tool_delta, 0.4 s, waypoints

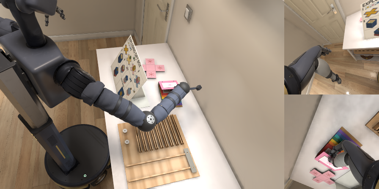R 279 933 816, -9 36 93, 10 93 -35, 0, tips 15 41 124, 23 53 125, 6 52 125, -10 43 56, -22 42 51. L -501 660 1096, 0 100 0, -66 0 -75, 96, tips 15 12 123, 21 -106 124, 4 -106 125, -13 -107 122, -28 -104 102. Base. Camera 1002, 5 78 63, 100 -6 0

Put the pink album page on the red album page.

R500501501t500519492i499490496m500490495r500500500l500500500 L500500500 B500500500
